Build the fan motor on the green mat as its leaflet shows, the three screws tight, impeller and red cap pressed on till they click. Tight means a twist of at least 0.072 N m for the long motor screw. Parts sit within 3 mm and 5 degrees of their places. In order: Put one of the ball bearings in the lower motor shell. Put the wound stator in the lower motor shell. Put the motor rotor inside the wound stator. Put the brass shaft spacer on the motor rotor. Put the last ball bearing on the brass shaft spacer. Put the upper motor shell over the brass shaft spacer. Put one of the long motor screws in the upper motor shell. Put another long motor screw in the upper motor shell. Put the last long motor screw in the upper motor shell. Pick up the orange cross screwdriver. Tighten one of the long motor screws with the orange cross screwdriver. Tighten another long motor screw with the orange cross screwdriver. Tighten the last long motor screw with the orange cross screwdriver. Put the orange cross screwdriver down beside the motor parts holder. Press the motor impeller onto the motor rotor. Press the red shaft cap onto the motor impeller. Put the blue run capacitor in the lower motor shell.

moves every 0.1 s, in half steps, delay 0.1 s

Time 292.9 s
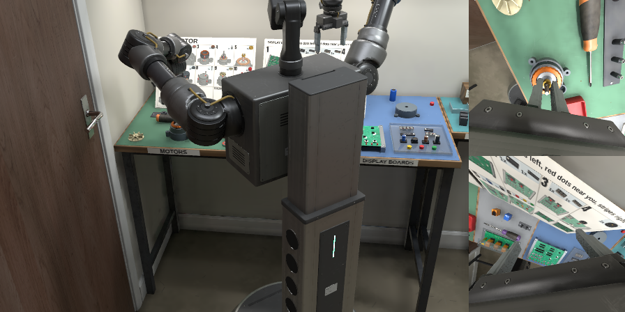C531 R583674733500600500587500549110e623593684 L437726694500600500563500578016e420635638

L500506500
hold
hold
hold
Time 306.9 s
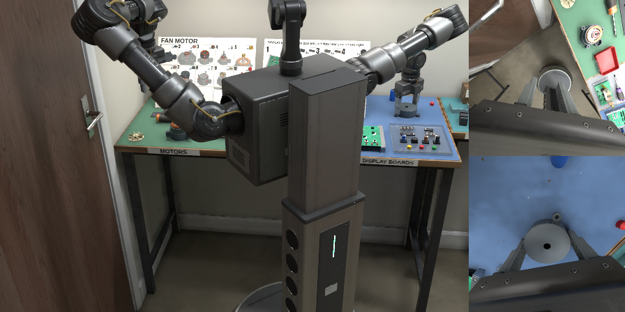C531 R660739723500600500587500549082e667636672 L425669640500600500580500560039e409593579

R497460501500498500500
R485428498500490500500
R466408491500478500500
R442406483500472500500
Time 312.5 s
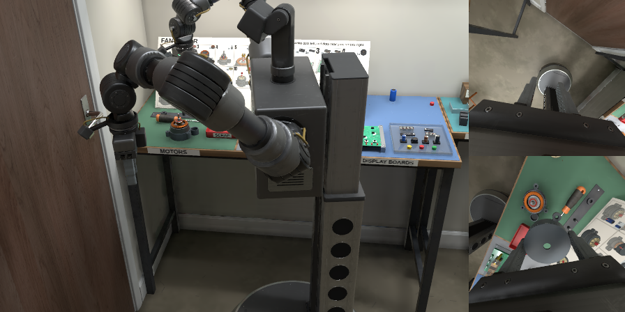C531 R447694710500600501439499579082e506603720 L432669510500600500486500599039e478594467

R468540445500480500500
R459550433498474499500
R463556435498472499500
R470556449500478500500
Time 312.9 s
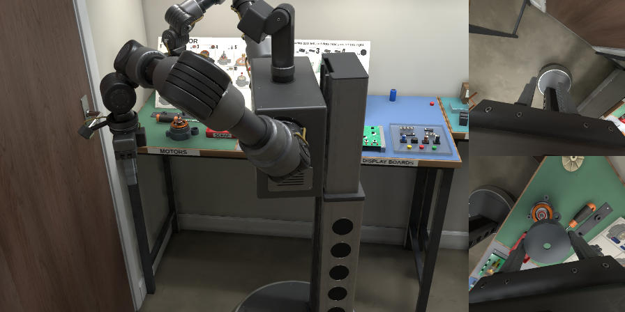C531 R441703699500600500429500570082e496604717 L432669511500600500487500599039e478594467

R485542472499488502500
R496528491
R501514498
R502508501
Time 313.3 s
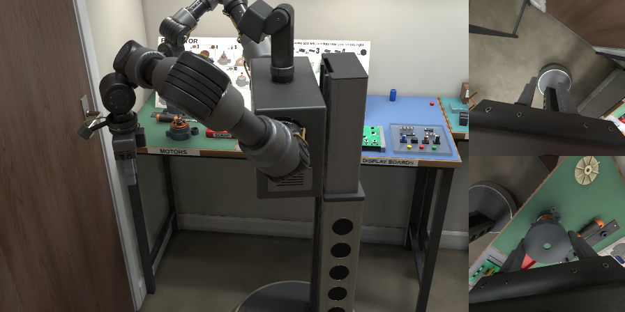C531 R438711694500600500424500565082e486607716 L432669511500600500487500599039e478594467

hold
R501500498
R501500498
hold
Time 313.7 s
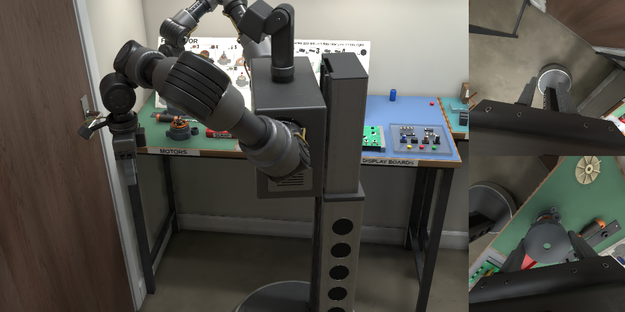C531 R438712694500600500424500565082e486608716 L432669510500600500487500599039e478594467

hold
hold
R498508499500498500500
R498520499
R497532501
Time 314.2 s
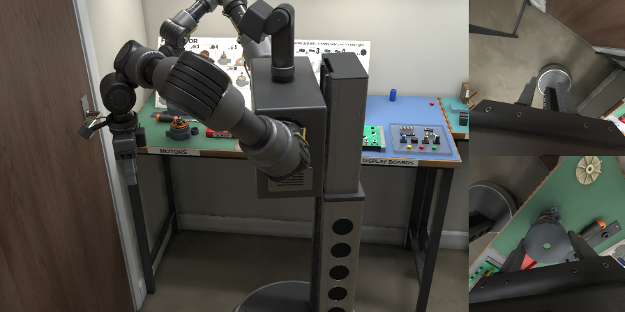C531 R438713694500600500423500564082e485608716 L432669510500600500487500599039e478594467

R496538500500498500500
R497536501
R498530499
R500524500
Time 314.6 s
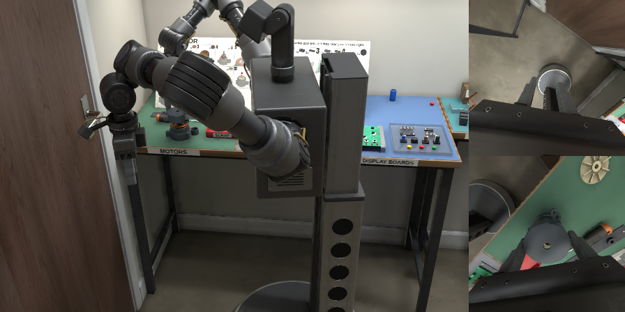C531 R437721694500600500423500563082e481612717 L432669511500600500487500599039e478594467

R502524501
R502524501
R500524500
R499518497
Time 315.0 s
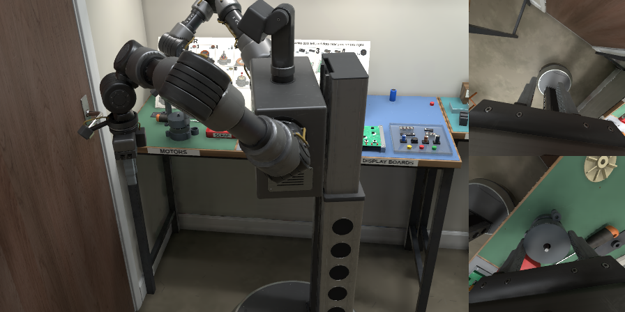C531 R437726694500600500423500563082e479615718 L432669511500600500487500599039e478594467

R500510500
R498504499
hold
hold
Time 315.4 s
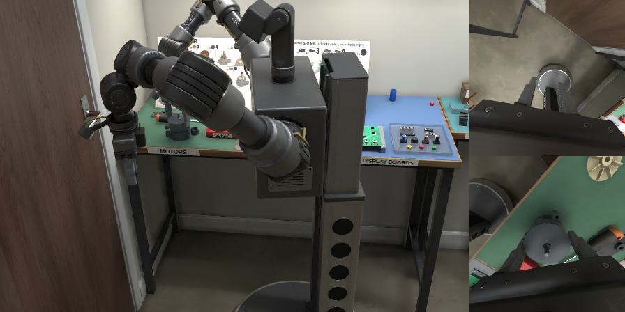C531 R437728694500600500423500563082e477617718 L432669511500600500487500599039e478594467

hold
R500500500500500500514
R500500500500500500511
hold
hold
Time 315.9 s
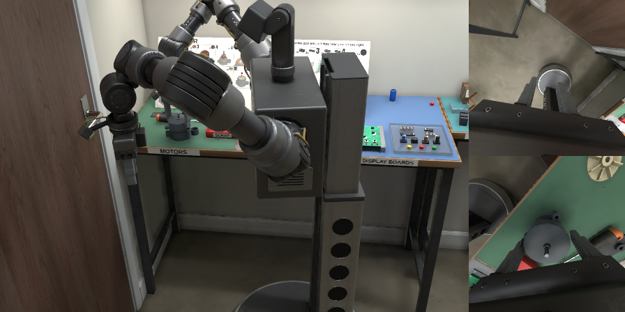C531 R437728694500600500423500563095e477617718 L432669511500600500487500599039e478594467

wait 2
R500496500
R500492500
R501476498
R501456498
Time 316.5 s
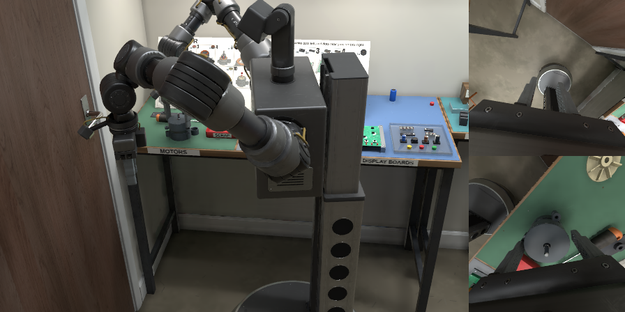C531 R437728694500600500423500563093e477617718 L432669511500600500486500599039e478594467

R501442498
R501442498
R501456498
hold
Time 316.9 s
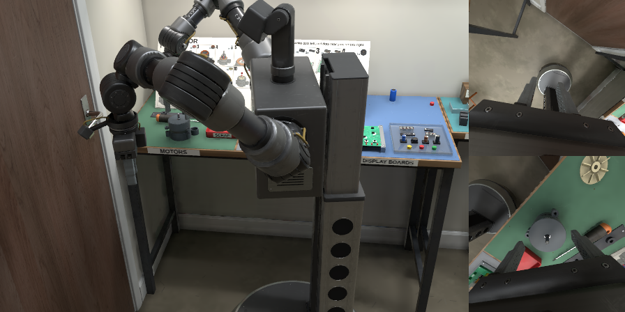C531 R437718694500600500423500563093e482611717 L432669510500600500487500599039e478594467

hold
hold
hold
R501474506500502500460
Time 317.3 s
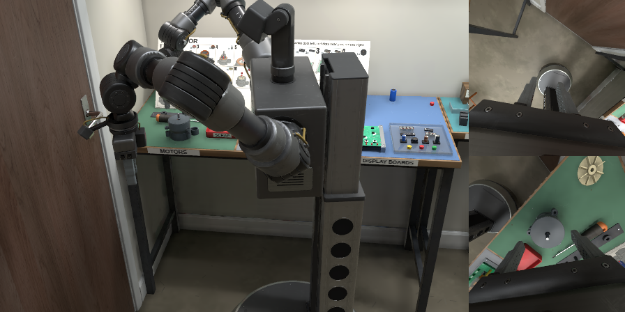C531 R437715693500600500423500563093e483610716 L432669511500600500487500599039e478594467

R501452517500504500460
R499458551502508501460
R501490585500510500460
R502522612500512500460
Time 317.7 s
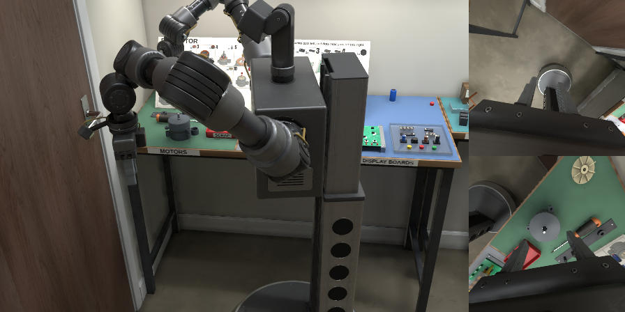C531 R437709697500600500424500565069e488607717 L432669510500600500487500599039e478594467

R502540619500512500470
R500546618500512500500
R499544612502512501500
R498548602502512501500
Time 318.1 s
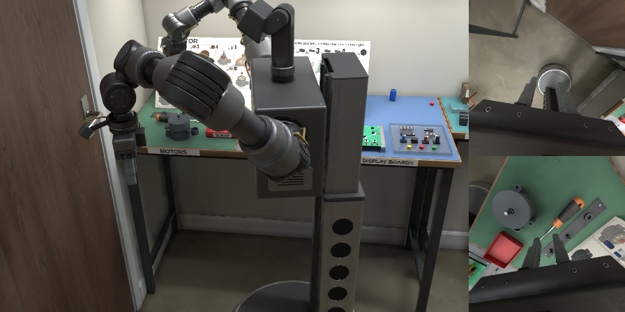C531 R437715720500600499430501571024e492615724 L432669511500600500487500599039e478594467

R501552590503510499500
R501548559503508499500
R501538529
R501522506
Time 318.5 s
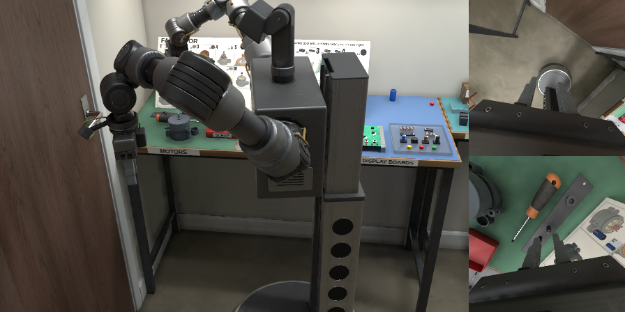C531 R438724737500600500435501576024e491623728 L432669511500600500486500599039e478594466

R503510499
hold
hold
hold
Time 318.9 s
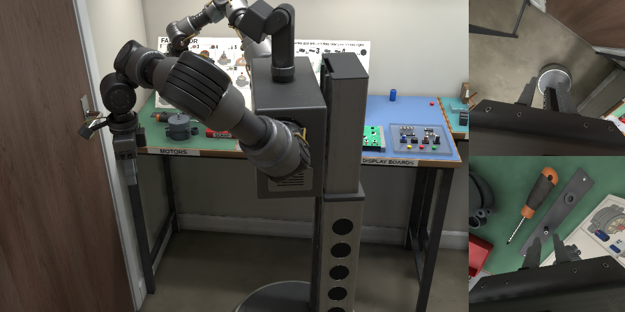C531 R438727738500600500435500576024e491625728 L432669510500600500487500599039e478594467

hold
hold
R499498497
hold
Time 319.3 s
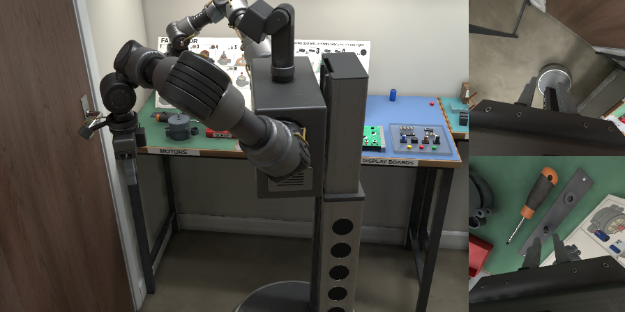C531 R438727738500600500435500576024e491625728 L432669511500600500487500599039e478594467

hold
hold
R502516501
R503530499497498501500
R503536499
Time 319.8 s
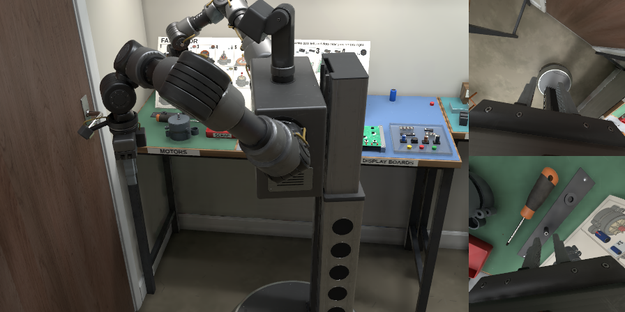C531 R438729738500600500435500576024e490625728 L432669510500600500487500599039e478594467

R501528498
R503518499
R503512499
hold
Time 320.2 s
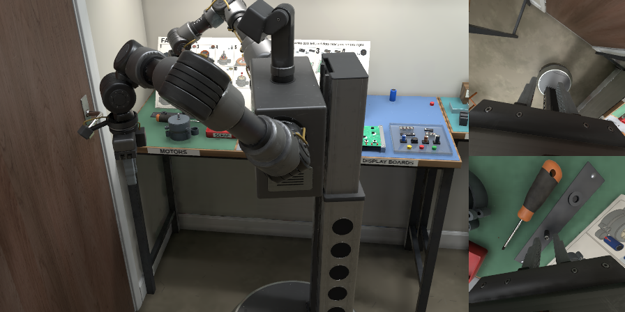C531 R438734738500600499435501576024e489629730 L432669511500600500487500599039e478594467

hold
hold
R500500500500500500482
hold
hold
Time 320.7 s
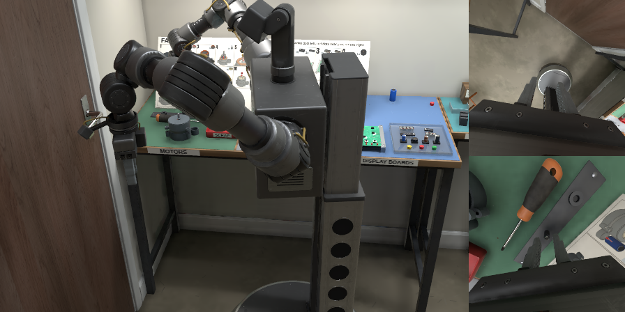C531 R438735738500600499435500576024e489629730 L432669511500600500487500599039e478594467

hold
hold
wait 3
R500488500
R500476500
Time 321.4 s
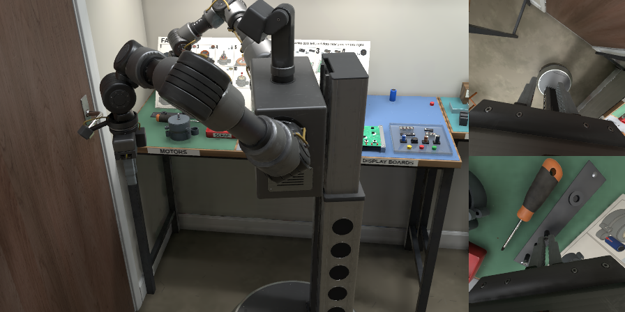C531 R438735738500600499435500576008e489629730 L432669511500600500487500599039e478594467

R498462499
R501452498
R501428498500490500500
R501406498500480500500e517438476
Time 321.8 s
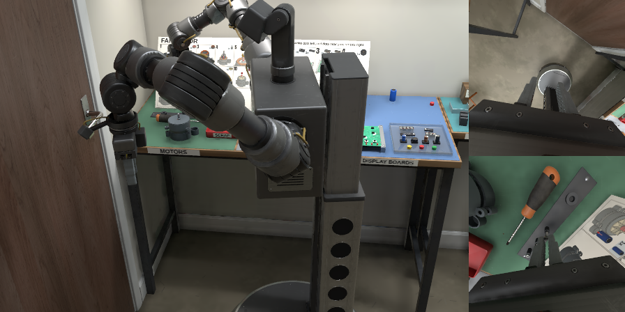C531 R438727738500600499434500576008e491626729 L432669511500600500487500599039e478594467

R503388492501472498500
R502380482501468498500
R501390461500466500500
R500408439500466500500
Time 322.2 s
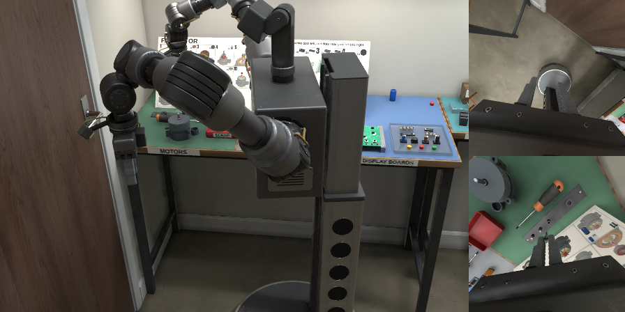C531 R438705735500600500421500561008e495612723 L432669510500600500486500599039e478594467

R507458413501466498500
R510508396501466498500
R513556395500466500500
R510582415500468500500
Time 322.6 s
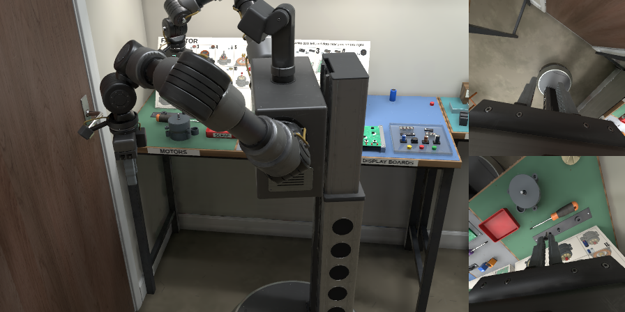C531 R440699718500600501409500541008e498603718 L433669510500600500487500599039e478594467

R508598446498472499500
R504596474498478499500
R501572491497488501500
R499542497
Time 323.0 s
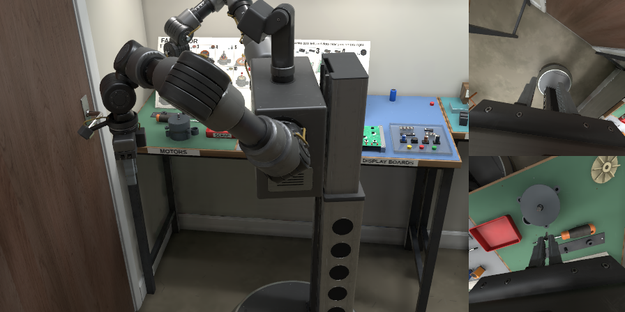C531 R441717708501600501403500524008e491610720 L432669511500600500487500599039e478594467

R501520498
R501510498
hold
R500504500
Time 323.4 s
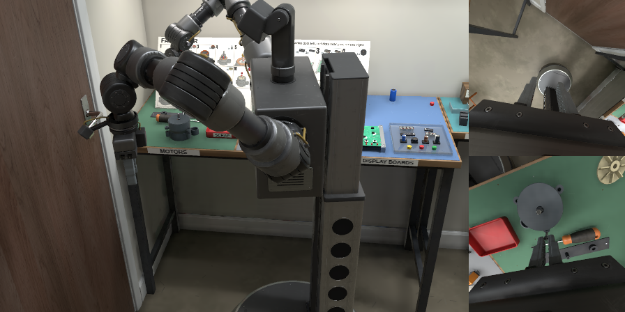C531 R441721708500600500403500524008e489614722 L433669510500600500487500599039e478594467

R500502500
hold
hold
R498504496
R497510493
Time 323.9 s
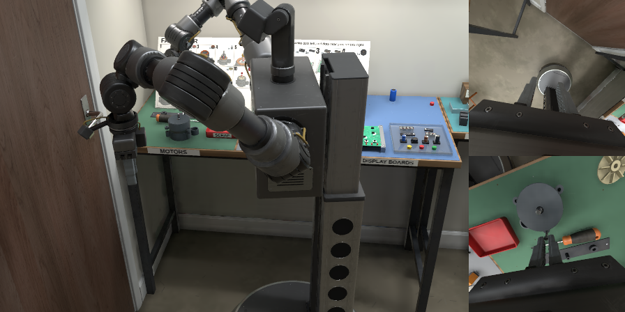C531 R441721708500600500403500524008e489614722 L432669511500600500487500599039e478594467

R499516494
R501520498
R500524500
R500524500
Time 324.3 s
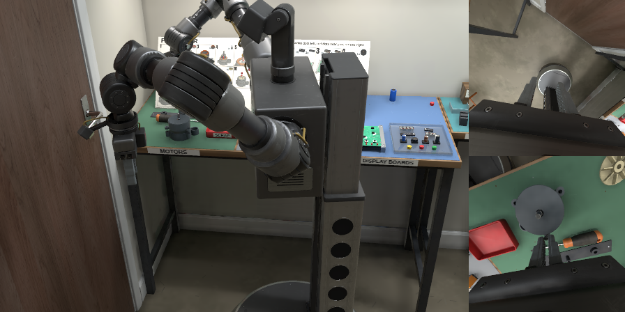C531 R441724707500600500403500524008e487616722 L432669510500600500487500599039e478594467

R500520500
R500512500
R500506500
hold
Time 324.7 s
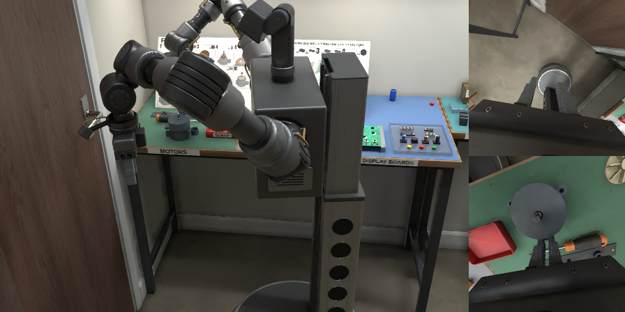C531 R441728707500600500403500524008e485618723 L432669511500600500487500599039e478594467

hold
hold
R500498500500500500510
hold
hold
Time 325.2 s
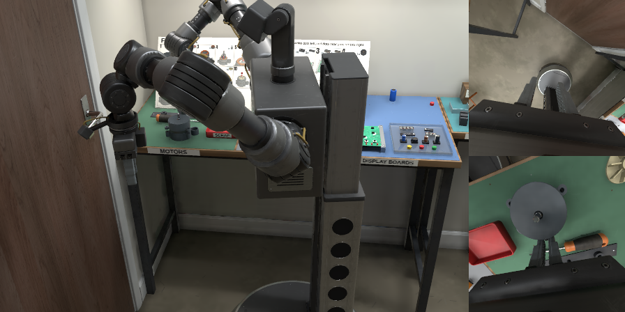C531 R441729707500600500403500524008e485618723 L432669511500600500487500599039e478594467

R501500498
hold
hold
hold
R500482500500500500506
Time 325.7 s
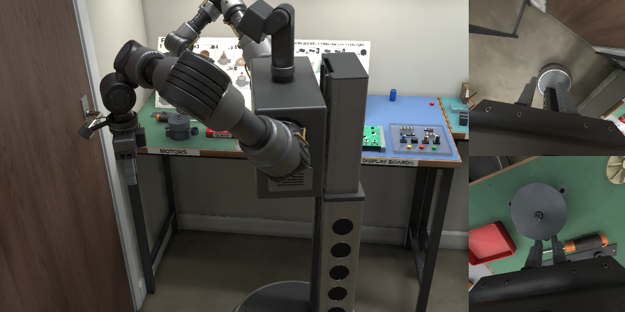C531 R441729707500600500403500524018e485618723 L432669511500600500487500599039e478594467

R500464504500502500500
R505444519500514500500
R511442540500532500500
R515466575500554500500e547494515
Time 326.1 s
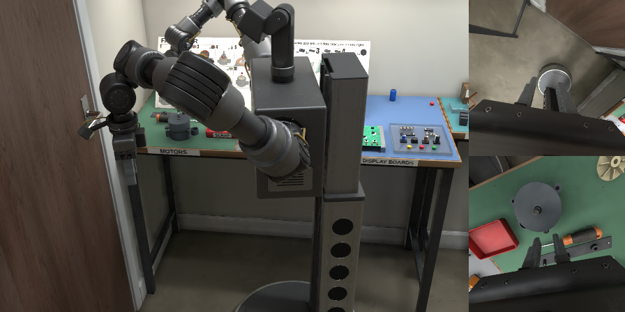C531 R441721709500600500405500530024e489615722 L432669510500600500487500599039e478594467

R517502602500572500500
R518530612500580500500
R519540603501574498500
R513538567501550498500
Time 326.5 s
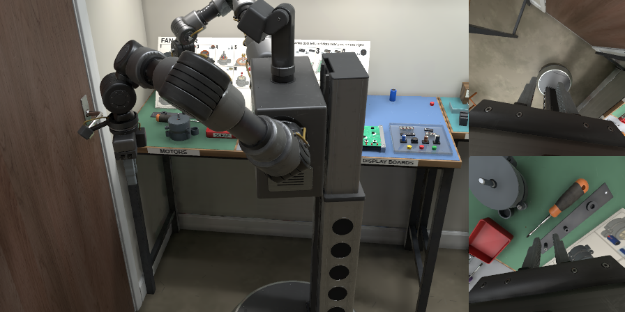C531 R444721728500600499429500570024e497618727 L432669511500600500487500599039e478594466

R507532530
R502520504
R501510498
hold
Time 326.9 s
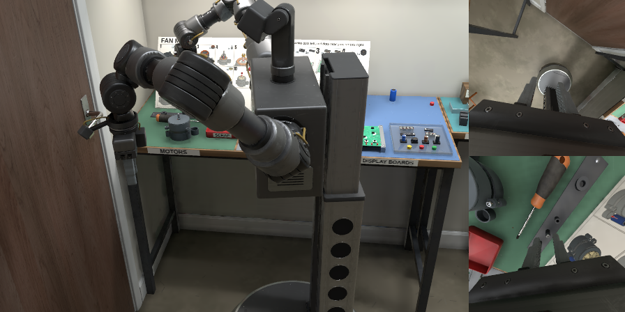C531 R446727734500600500441500580024e498624730 L432669510500600500487500599039e478594466

hold
hold
R500500500
hold
R500508500
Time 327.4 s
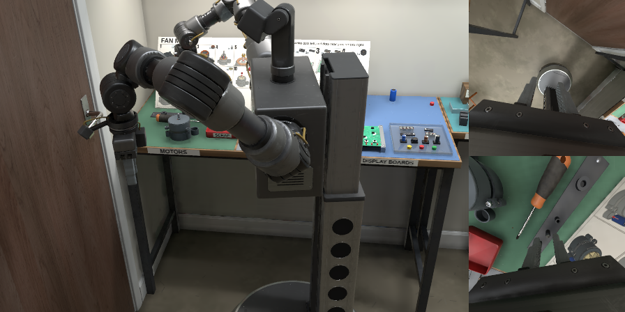C531 R446727734500600500440500580024e498624730 L432669511500600500487500599039e478594466

R499524502
R501534503499502502500
R501532503
R501524503
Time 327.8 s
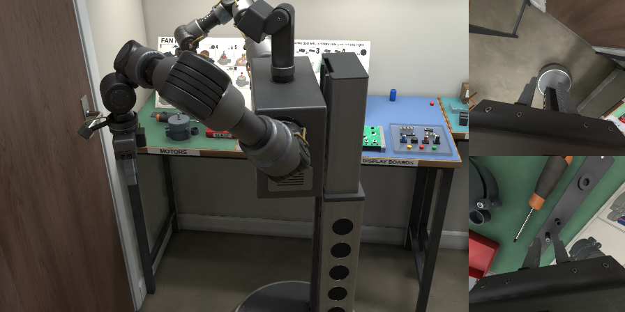C531 R446732735500600500441500581024e497626731 L432669511500600500487500599039e478594466

R499516502
R498510499
hold
hold
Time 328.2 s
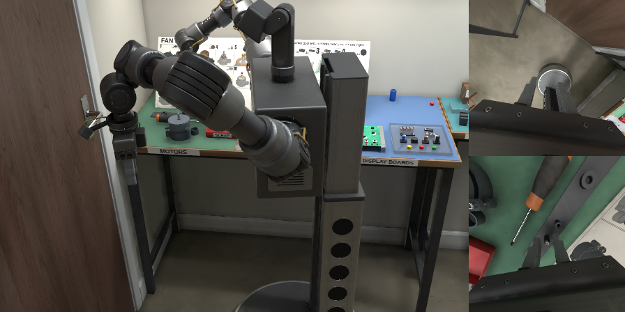C531 R446735735500600500441500581024e497629732 L432669510500600500487500599039e478594466

hold
R503500499502500501482
hold
hold
hold
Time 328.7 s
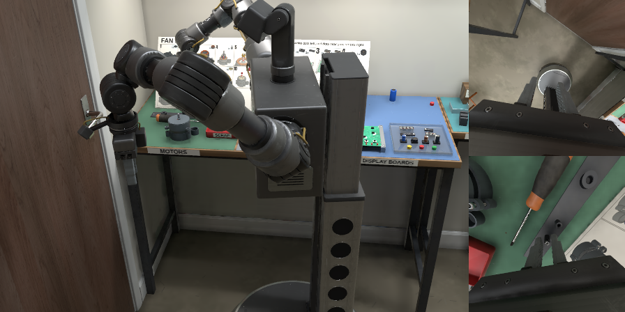C531 R446735735499600500441499581011e497629732 L432669511500600500487500599039e478594466

hold
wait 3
R500488500
R500476500
R500462500
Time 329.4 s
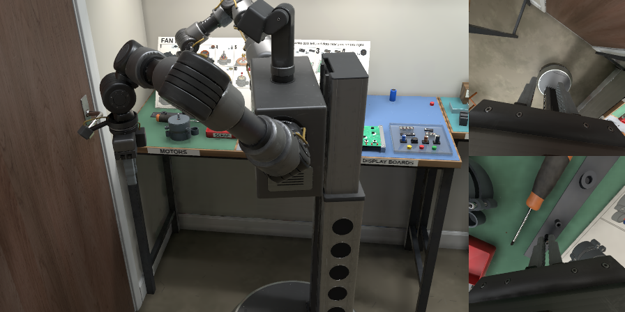C531 R446734735499600500441499581008e497629732 L432669511500600500487500599039e478594466

R504450498
R507428493498504499500
R511412483498508499500
R525410459500510500500
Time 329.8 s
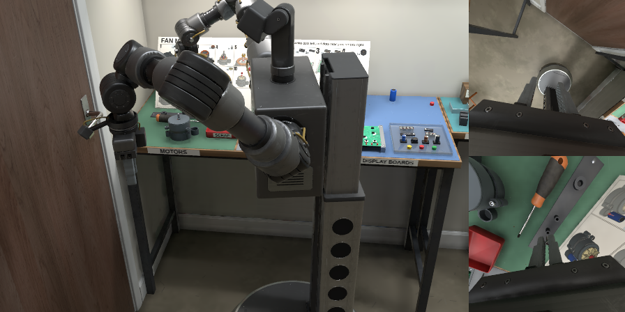C531 R446722734499600500442500582008e501623731 L432669511500600500487500599039e478594466

R538420434501510498500e549444478
R554440413501512498500e549454481
R558458402499512497500e545464483
R553468392498512499500e534470486
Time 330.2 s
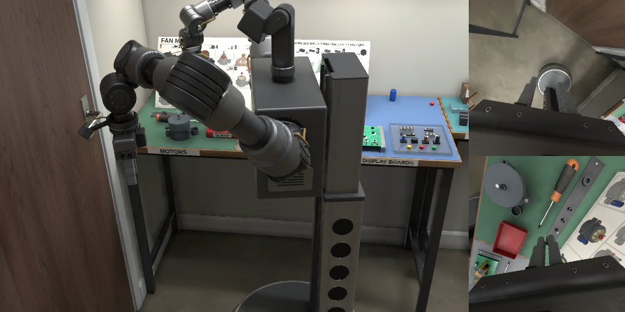C531 R454708721499600501449499586008e510613727 L432669510500600500486500599039e478594467

R537470391498512499500e513466480
R498466397498512499500e473456467
R457464410498510499500
R414466433497510498500
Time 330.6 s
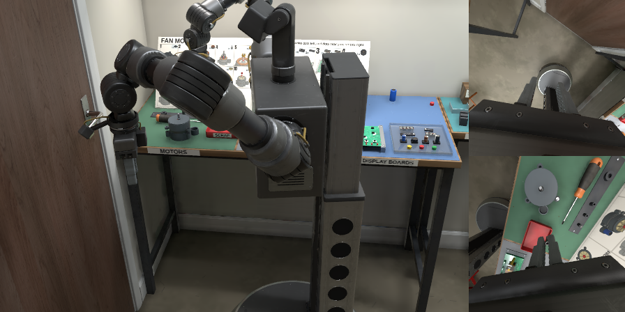C531 R459701701499600501456499590008e513606723 L433669511500600500487500599039e478594467

R391472456497512498500
R379486472498512499500e395492456
R379504479497512501500e393514467
R399544485497512501500e399536480
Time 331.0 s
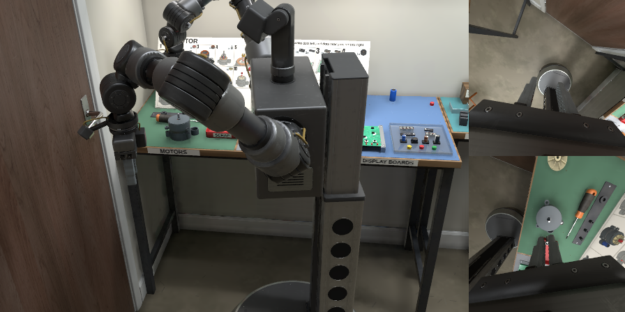C531 R438696692501600501463499593008e494599712 L432669510500600500487500599039e478594467

R424578490499512502500
R457600494499510502500
R479600496499508502500
R494576499
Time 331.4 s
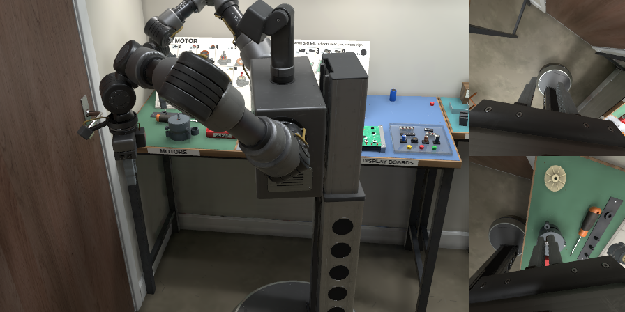C531 R425711690501600500470500596008e476607709 L432669510500600500486500599039e478594467

R500548500
R501524498
R501514498
R500508500
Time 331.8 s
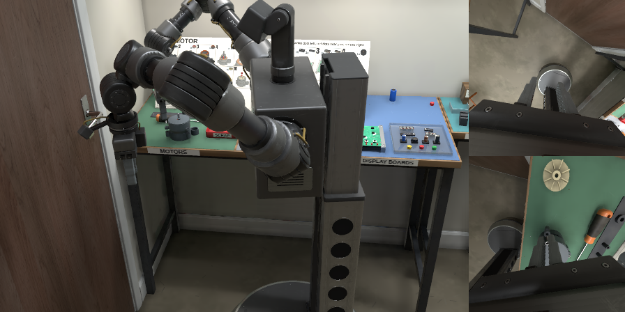C531 R424720690500600500472500596008e471613711 L432669511500600500487500599039e478594467

R500506500
hold
hold
hold
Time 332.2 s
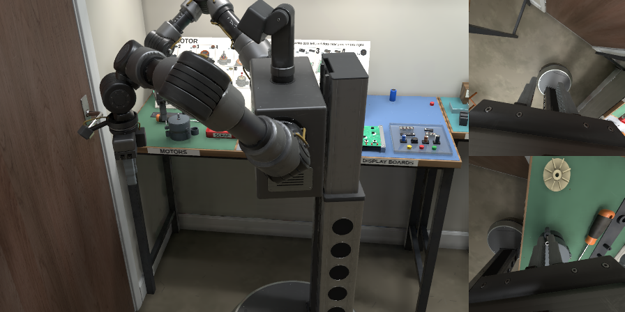C531 R424721690500600500471500596008e470614711 L432669511500600500487500599039e478594467

R502506501
R502514501
R502520501
R500522500
R501522498
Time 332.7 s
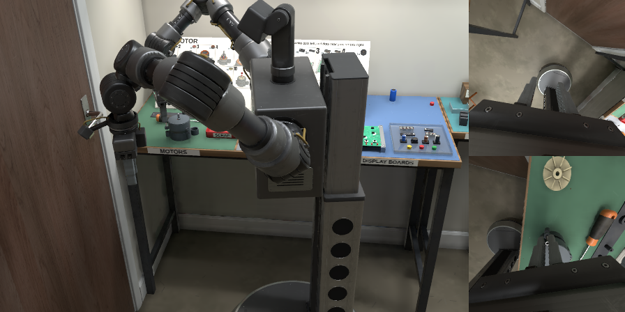C531 R424723690500600500471500596008e470615711 L432669511500600500487500599039e478594467

R501522498
R500518500
R500514500
hold
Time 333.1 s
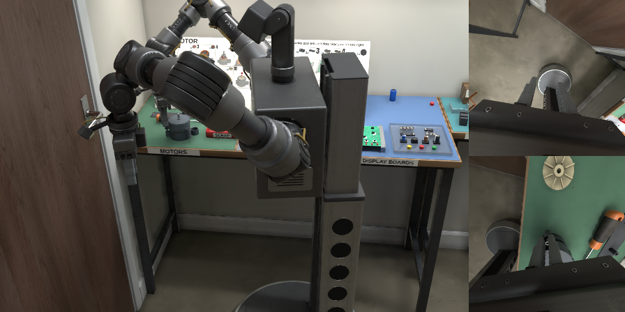C531 R425728690500600500471500596008e468618711 L432669510500600500487500599039e478594467

R500502500
hold
hold
R500500500500500500510
hold
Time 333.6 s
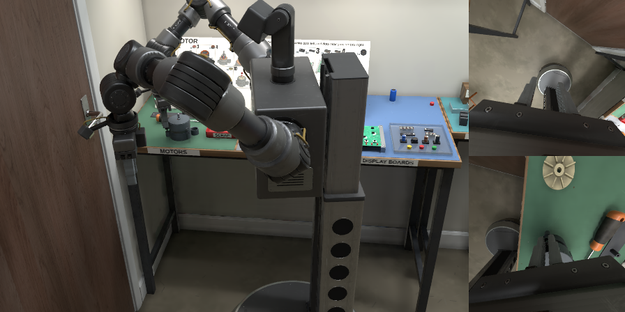C531 R425729690500600500471500596008e467618711 L432669511500600500487500599039e478594467

hold
hold
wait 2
R499486502500500500506
R499468502
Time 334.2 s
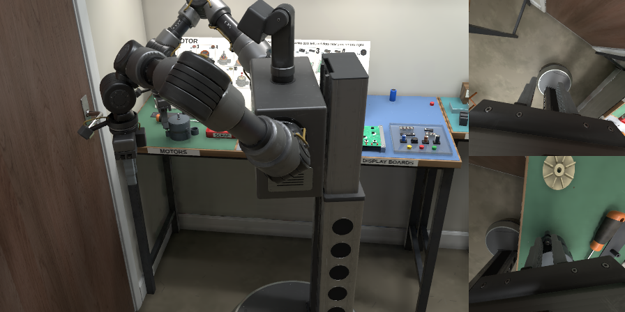C531 R424729690500600500471500596018e467618711 L432669511500600500486500599039e478594467

R501444503500494500500
R508430510500486500500
R527438536500474500500
R547462562500464500500
